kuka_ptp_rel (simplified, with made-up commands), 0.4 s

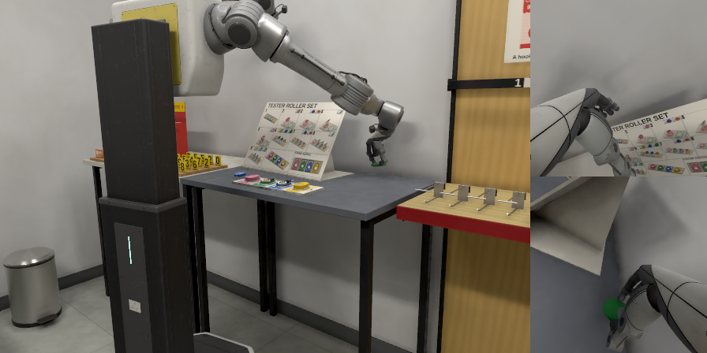R joints 38 44 -31 61 78 -53 -51, 737 -433 903, 10 -9 -99, 66 75 0, 22, tips 15 21 123, 18 71 124, 7 48 68, -12 46 60. L joints 114 37 -89 78 -95 72 -112, 675 -41 1347, 0 0 -100, -100 0 0, 104, tips 9 10 133, 25 -112 135, 7 -113 135, -11 -113 131. Torso joints 892. Base. Camera -950 -919 1196, 84 51 -19, 51 -86 -3

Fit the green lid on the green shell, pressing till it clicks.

R: PTP_REL {A1 -2.38, A2 1.79, A3 -2.12, A4 6.16, A5 -6.60, A6 3.96, A7 14.38}
R: GRIP(7.3)
L: PTP_REL {A1 -0.05, A2 -0.02, A3 -0.02, A4 -0.01, A5 -0.03, A6 -0.04, A7 0.01}
